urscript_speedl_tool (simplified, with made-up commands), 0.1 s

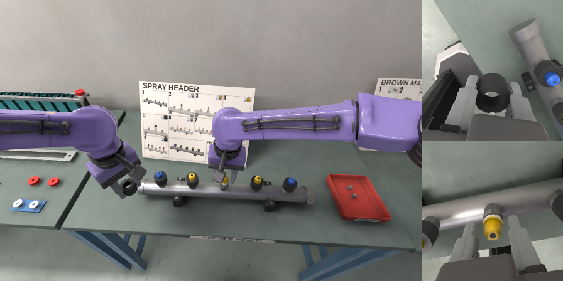R 41 496 324, 0 100 0, 100 0 -8, 38. L -217 447 263, 0 100 0, 68 0 73, 37. Base. Head 5 46. Camera 622, 0 72 69, 100 0 0

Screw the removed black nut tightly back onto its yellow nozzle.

right: speedl(in_tool([0.002, -0.001, -0.069, 0.00, 0.00, 0.00]), a=5)
right: rq_move(152)
left: speedl(in_tool([0.000, 0.000, 0.000, 0.00, 0.00, 0.00]), a=5)
left: rq_move(254)
set_base([0.000, 0.000, 0.00])
set_head([0.00, 0.00])
